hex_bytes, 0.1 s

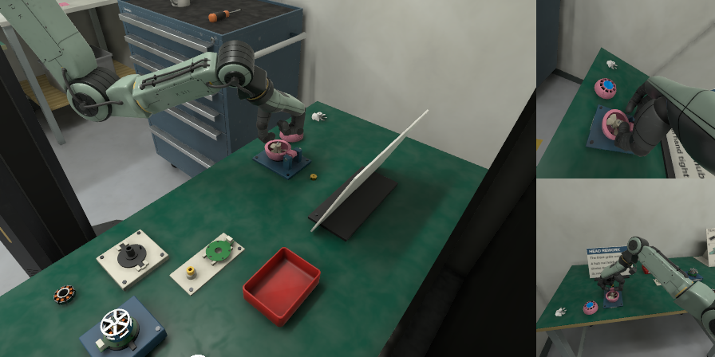R 33 500 731, 0 100 0, 84 0 54, 12, tips 22 34 128, 23 78 130, 8 52 90, -13 48 79. Base. Camera 569, 0 66 75, 100 -1 0

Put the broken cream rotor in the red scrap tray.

802800814800800800E55800800800800800800800800800800800800800800800
